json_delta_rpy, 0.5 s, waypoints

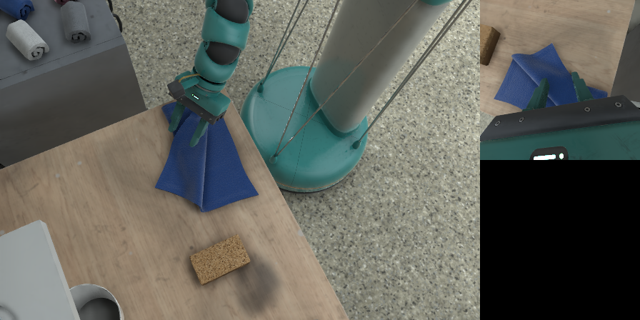R 571 171 72, 53 26 -81, 47 -88 2, 45. Camera 675 536 938, -20 -28 -94, -89 44 6

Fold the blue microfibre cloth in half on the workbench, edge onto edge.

{"arm": {"position": {"x": 63.4, "y": 64.6, "z": -13.6}, "rotation": {"roll": -2.8, "pitch": 7.0, "yaw": 14.3}}}
